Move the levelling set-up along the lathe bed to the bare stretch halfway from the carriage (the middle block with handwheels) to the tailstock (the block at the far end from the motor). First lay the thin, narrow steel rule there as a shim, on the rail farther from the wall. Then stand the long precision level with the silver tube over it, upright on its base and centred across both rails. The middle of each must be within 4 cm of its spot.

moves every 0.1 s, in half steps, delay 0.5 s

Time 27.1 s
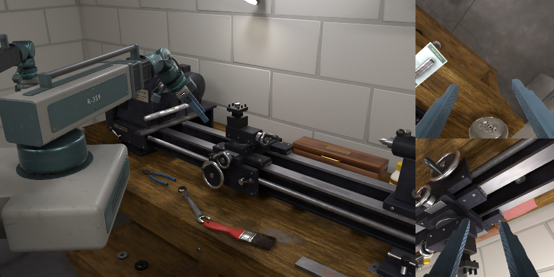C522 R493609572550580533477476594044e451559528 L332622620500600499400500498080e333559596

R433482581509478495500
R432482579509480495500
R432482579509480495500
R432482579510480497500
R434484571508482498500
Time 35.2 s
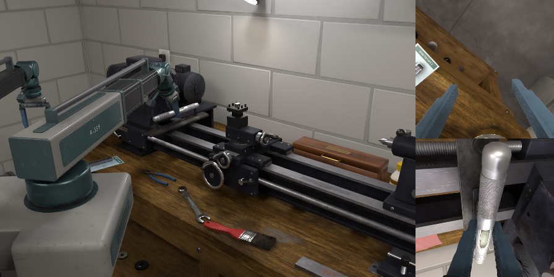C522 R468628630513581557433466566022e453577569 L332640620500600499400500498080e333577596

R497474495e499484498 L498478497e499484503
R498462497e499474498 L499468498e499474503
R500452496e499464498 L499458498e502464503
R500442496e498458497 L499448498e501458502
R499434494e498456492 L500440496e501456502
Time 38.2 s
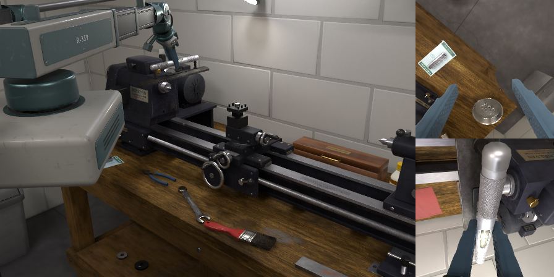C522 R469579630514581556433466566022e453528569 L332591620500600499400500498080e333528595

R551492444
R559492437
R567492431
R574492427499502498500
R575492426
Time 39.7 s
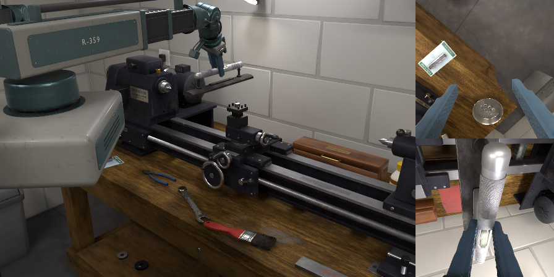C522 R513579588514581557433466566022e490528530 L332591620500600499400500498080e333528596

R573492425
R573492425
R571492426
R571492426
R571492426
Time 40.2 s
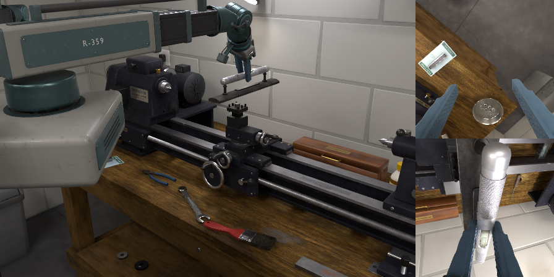C522 R533579568513581557433465565022e507528514 L332591620500600499400500498080e333528596

R571492426
R571492426
R571492426
R571492426
R567492431
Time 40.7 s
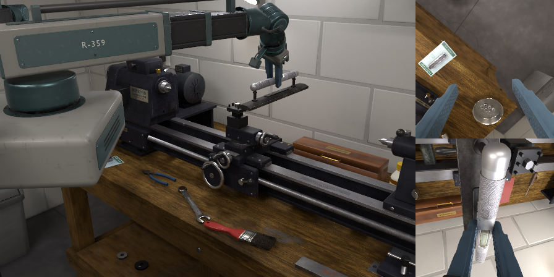C522 R554579548513581557433465565022e525528498 L332591620500600499400500498080e333528596

R561492436
R552492446
R544492452
R532492464
R521492472
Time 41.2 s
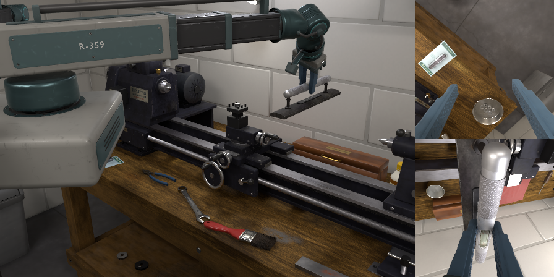C522 R574579529513581557433465565022e543528483 L332591620500600499400500498080e333528596

R507492484
hold
hold
hold
R497496495e503506498 L496502497e501506502
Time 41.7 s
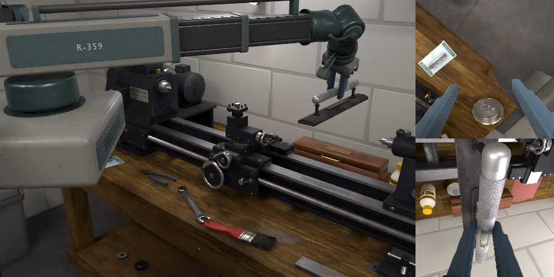C522 R587579517514581557433465565022e554528475 L332591620500600499400500498080e333528596

R497506495e503516498 L496512497e501516502
R497518495500498500500e503528498 L496526497e501528502
R496530497e504536500 L496536497e503536501
R498538497e501542502 L498544497e503542501
R496546497e500544504 L498552497e503544501
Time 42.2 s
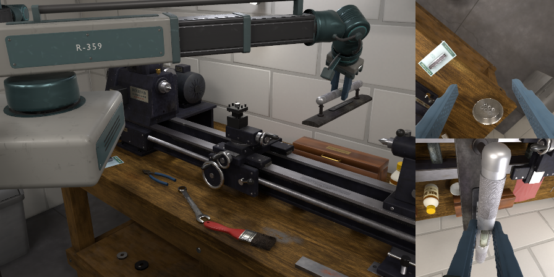C522 R588579516514581557433466566022e554528474 L332591620500600499400500498080e333528596

R495548496e500544504 L496556497e501544502
R497542495e500544500 L496552497e501544502
R497542495e501542497 L496554497e501542502
R497540495e500544500 L498552497e503544501
R496544497e501544502 L497556499e501544502
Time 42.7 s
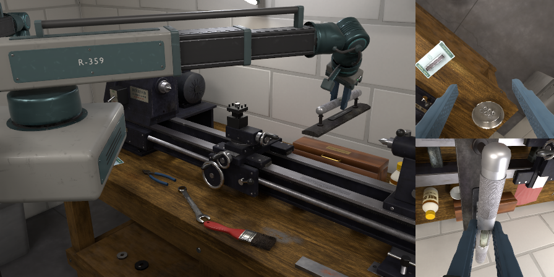C522 R588588516513582556432466565022e555538475 L332600620500600499400500498080e333538596

R498542497e500544500 L497554499e501544502
R498542497e500544500 L496554497e500544500
R497542495e500544500 L498556497e502544499
R495540496e499544498 L498552497e502544499
R495542496e499544498 L496554497e502544499
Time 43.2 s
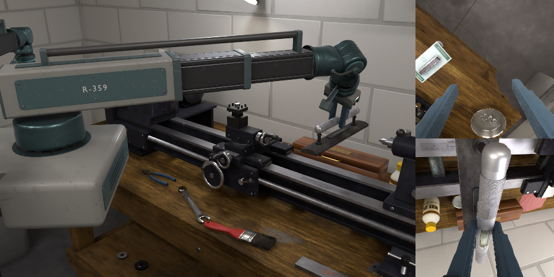C522 R588601516513582555432466566022e555551475 L332612620500600499400500498080e333551596

R498540497e500544500 L496552497e500544500
R498542497e500544500 L496552497e501544502
R498542497e500544500 L498552497e503544501
R495540496e499544498 L498552497e503544501
R495534496e497544495 L497544499e501544502
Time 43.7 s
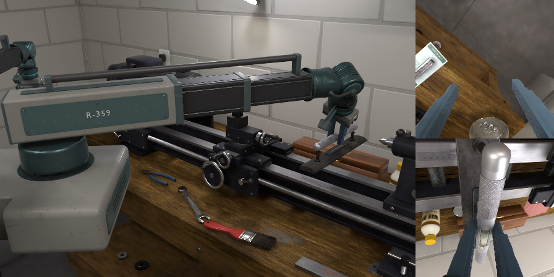C522 R588614516513582556432466566022e555563475 L332625620500600499400500498080e333563596

R497524495e498538492 L497534499e501538502
R498510497e500522500 L496518497e501522502
Re501508502 L498504497e502508499
Le500502500
hold
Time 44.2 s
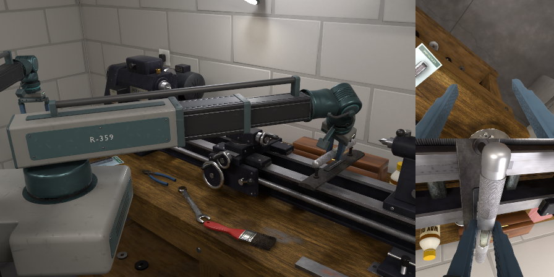C522 R588626516513582556432466565022e555576475 L332637620500600499400500498080e333576596

hold
hold
R497494495 L496500497
R497496495 L496504497
R498498497e498508497 L496504497e501508502
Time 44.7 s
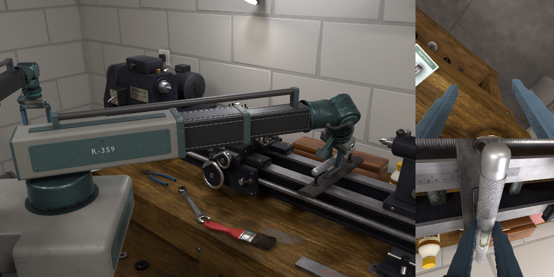C522 R588630516513581557432466565022e555578474 L332641620500600499400500498080e333578596

R496498497e499508503 L497506499e501508502
Re498506501 L497504499e501506502
R498490497502500499500 L499498498
hold
hold
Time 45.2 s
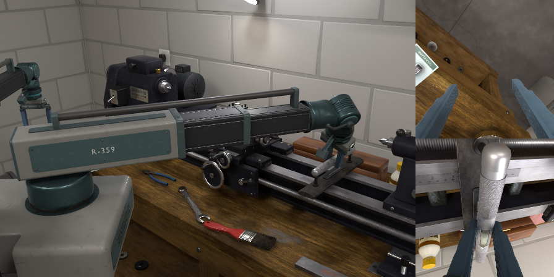C522 R588630516513582556432466565022e555579474 L332641620500600499400500498080e333579596

L496498497
hold
R496496497500500500522
hold
hold
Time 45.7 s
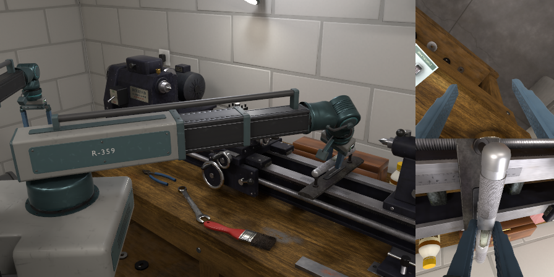C522 R588630516513581557432465565022e555579474 L332642620500600499400500498080e333579596

hold
hold
hold
hold
hold
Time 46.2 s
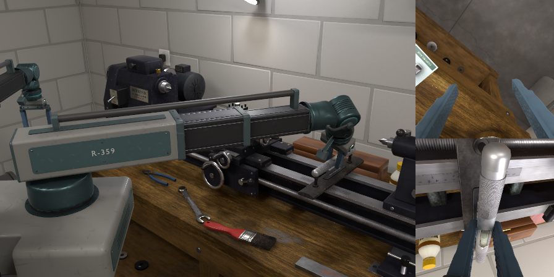C522 R588630516513581557432465565034e555579474 L332642620500600499400500498080e333579596

hold
R497496499
hold
R496496497
hold
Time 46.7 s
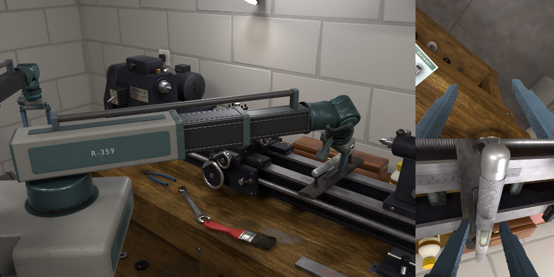C522 R588630516513581557432465565044e555579474 L332642620500600499400500498080e333579596

hold
R497494499 L499494498
R497486499e501488502 L499486498e500488500
R499470498e501472502 L496470497e500472500
R498454497e499462498 L496454497e500462500
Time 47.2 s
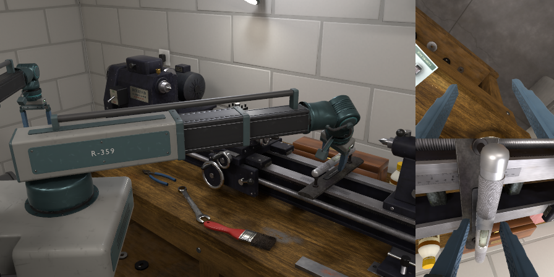C522 R588630516513581557432465565044e554579474 L332642620500600499400500498080e333579596

R498442497e499456494 L498442497e500456500
R499438498e499456494 L499440498e500456500
R499444498e499456498 L499442498e500456500
R497446499e499456498 L499440498e500456500
R497446499e499456498 L499440498e500456500
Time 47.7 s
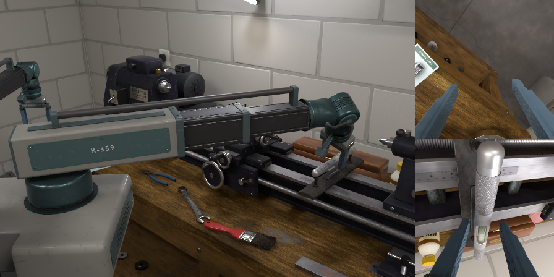C522 R588628516513581557432465565044e554576474 L332639620500600499400500498080e333576596

R496452497e499456503 L497446499e500456500
R498466497e501462506 L496460497e500462500
R499482498
hold
hold
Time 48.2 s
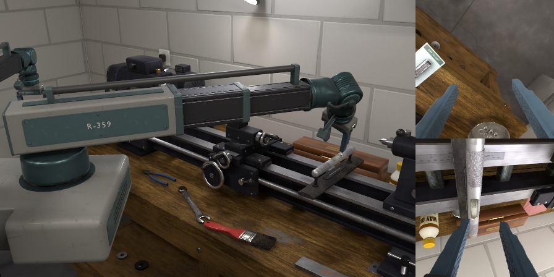C522 R588613516514580558432465564044e554561474 L332625620500600499400500498080e333561596

hold
L499496498
hold
hold
hold
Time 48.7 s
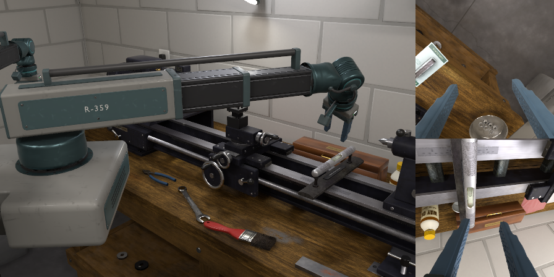C522 R588608516513581557432465565044e554557474 L332619620500600499400500498080e333557596

hold
hold
hold
hold
hold
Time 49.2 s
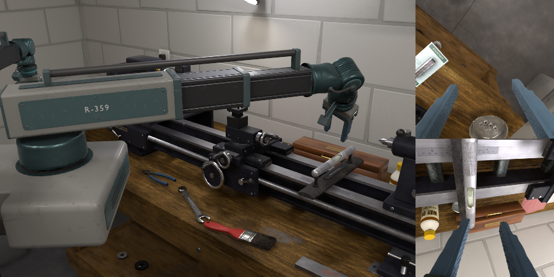C522 R588608516513581557432465565044e554557474 L332619620500600499400500498080e333557596

hold
hold
hold
hold
hold
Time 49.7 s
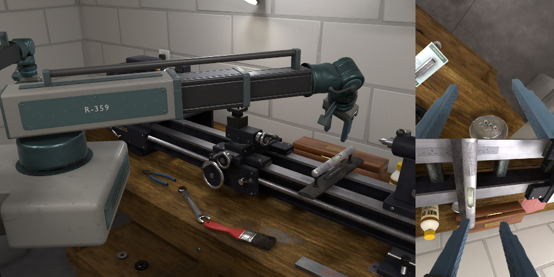C522 R588608516513581557432465565044e554557474 L332619620500600499400500498080e333557596

hold
hold
hold
hold
hold
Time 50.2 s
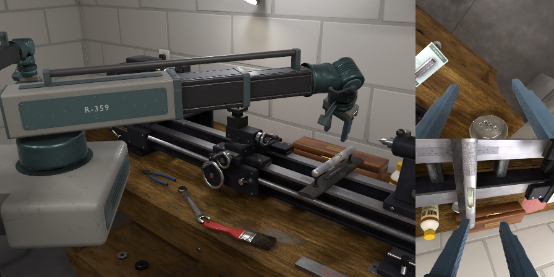C522 R588608516513581557432465565044e554557474 L332619620500600499400500498080e333557596

done
